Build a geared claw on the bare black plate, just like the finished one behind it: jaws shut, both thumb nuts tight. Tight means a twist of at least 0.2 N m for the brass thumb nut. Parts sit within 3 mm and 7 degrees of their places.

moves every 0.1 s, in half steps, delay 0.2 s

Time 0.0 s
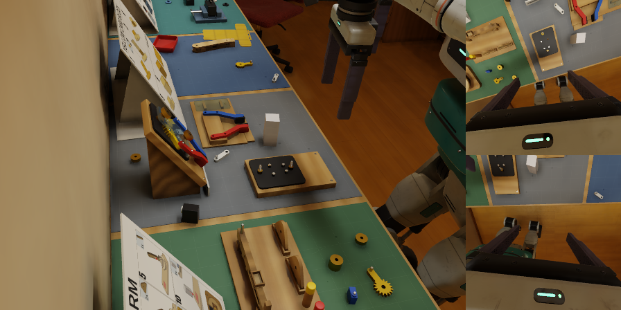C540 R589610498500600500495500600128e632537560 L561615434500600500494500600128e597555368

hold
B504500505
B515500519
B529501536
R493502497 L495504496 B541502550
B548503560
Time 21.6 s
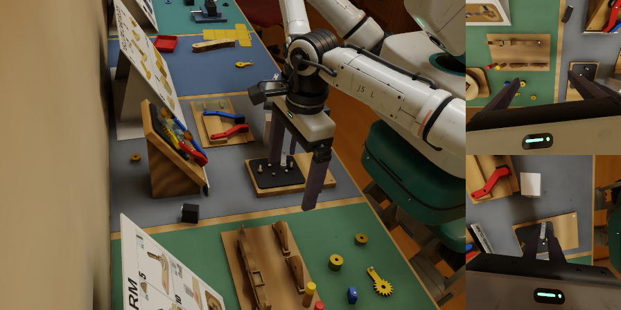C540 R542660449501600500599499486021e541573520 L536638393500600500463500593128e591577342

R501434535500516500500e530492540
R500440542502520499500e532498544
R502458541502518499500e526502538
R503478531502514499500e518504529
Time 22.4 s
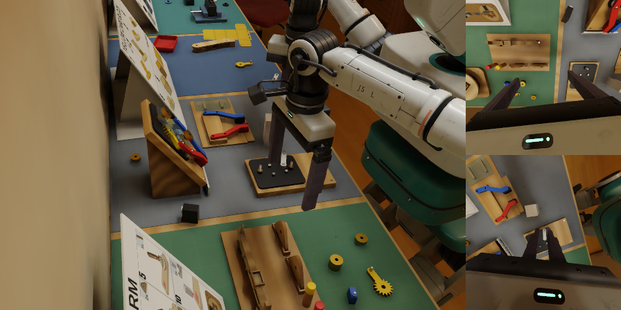C540 R543640461500600500595500468021e552571535 L536638393500600500463500593128e591578342

R500500500
R499500503500502500508
R495498522500506500500
R492496547500510500500
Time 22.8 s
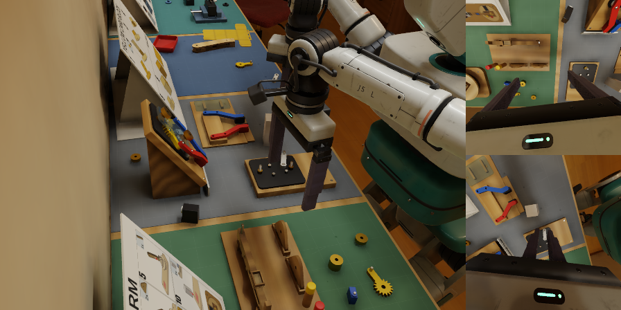C540 R543640461500600500595500468021e552571535 L536638393500600500463500593128e591577342

R488494576500516500500
R487494596500522500500
R486492603500524500500
R485492604502522499500e531588565
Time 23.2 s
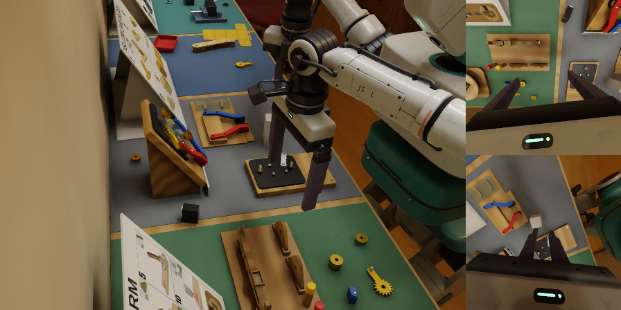C540 R541639473500600499591500459029e556577544 L536638393500600500463500593128e591578342

R484494602503522501500
R483498598503522501500
R490498570504516500500
R494500539504510500500
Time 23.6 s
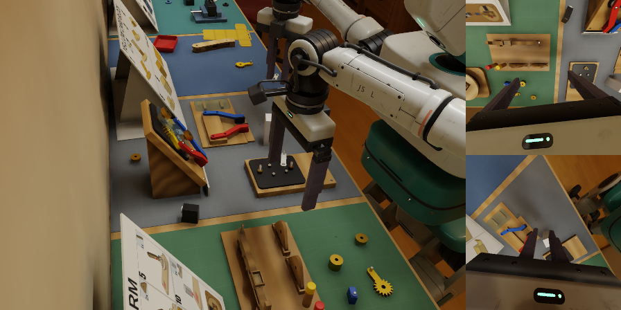C540 R538638496500600498583499444029e564597560 L536638393500600500463500593128e591577341

R496498524e510504505
R497500521502504499500e517498508
R497500521500506500500e520498509
R498500520e519498507
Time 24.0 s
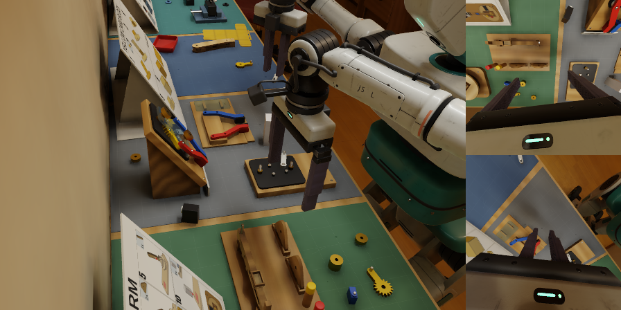C540 R537638504500600499579500438029e567605563 L536638393500600500463500593128e591577341

R498500520503504501500e519494507
R497500521503506501500e519494507
R497500521500506500500e519498507
R495500526500506500500e527492509
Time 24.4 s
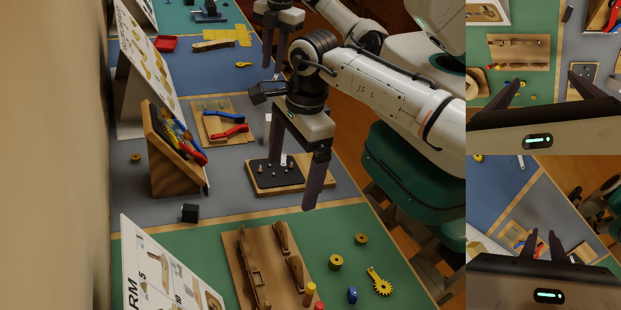C540 R536638509500600500576500435029e571605565 L536638393500600500463500593128e591578342

R494500544500508500500e554468511
R492500559500512500500e580446511
R490498570500516500500e588436504
R488500583500520500500e588430494
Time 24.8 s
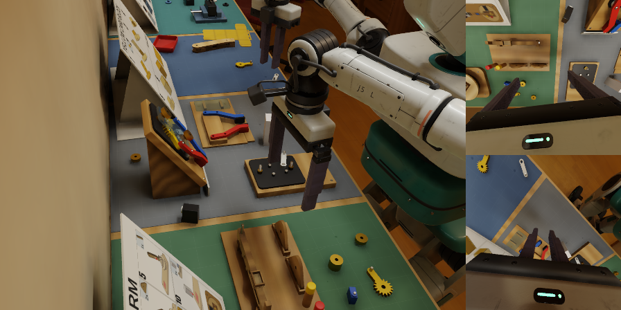C540 R535638517500600499572499431029e578602567 L536638393500600500463500593128e591577342

R487502596500522500500e582428484
R485502601501522502500e561450485
R487502600503520501500e537478491
R487504600503520501500e520496497
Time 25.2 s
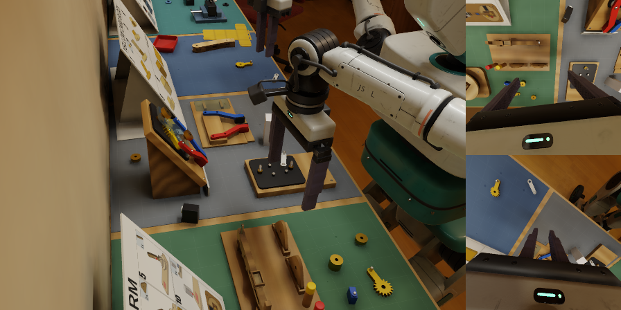C540 R532638536501600499561498421029e597587566 L536638393500600500463500593128e591577342

R486506603503520501500
R485510601503520501500
R484518599503520501500
R486532594503518501500
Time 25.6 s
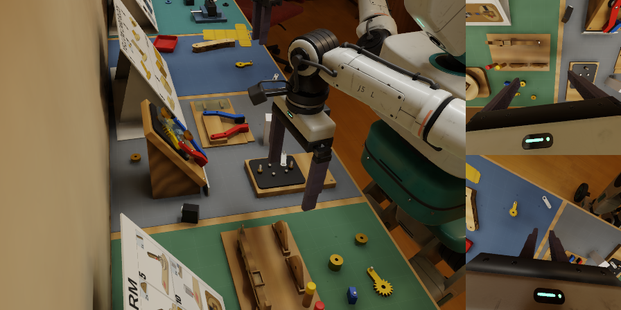C540 R529639558500600499548499412029e603585565 L536638393500600500463500593128e591578342

R487546588503516501500
R489560577502516499500
R490574563500512500500
R490588544501508502500
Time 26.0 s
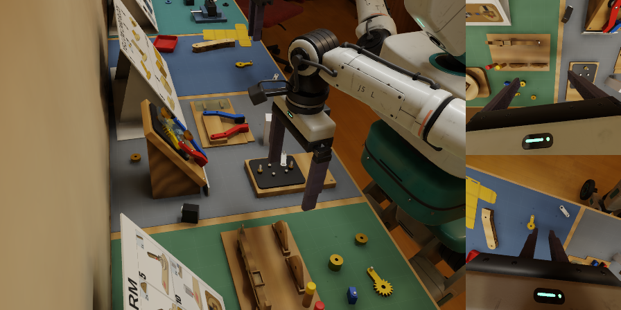C540 R527647578500600499536499407029e601587566 L536638393500600500463500593128e591577342

R493588526503506501500
R495572510
R498548501
R499522498
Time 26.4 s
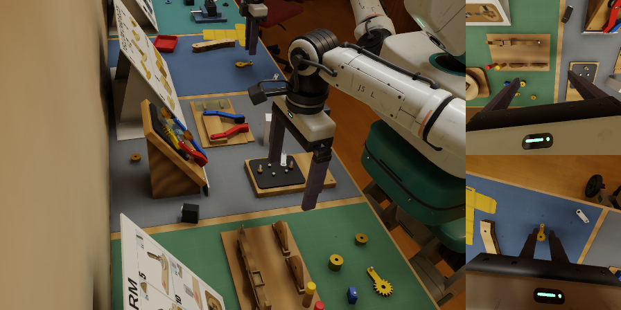C540 R526665587500600499530499405029e598592568 L536638393500600500463500593128e591577342

hold
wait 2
R500502500
R501504502
R499508503
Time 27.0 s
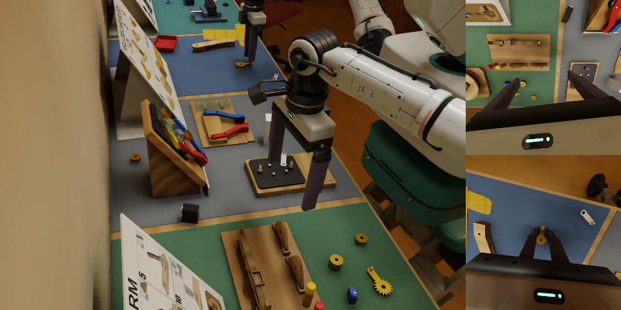C540 R525669587500600500530500405029e597593568 L536638393500600500463500593128e591577342

R498508501
R500510500
R500510500
R498510501
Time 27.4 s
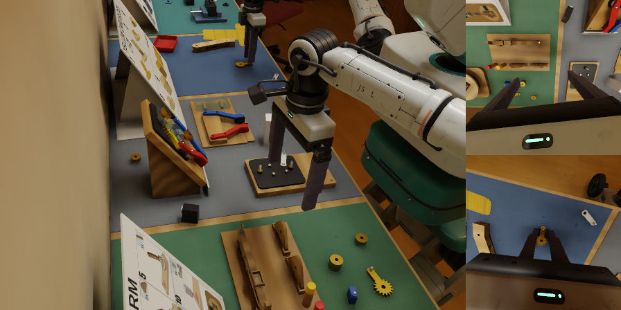C540 R525671587500600500530500405029e597593568 L536638393500600500463500593128e591577342

R498510501
R499510503
R499510503
R498510501
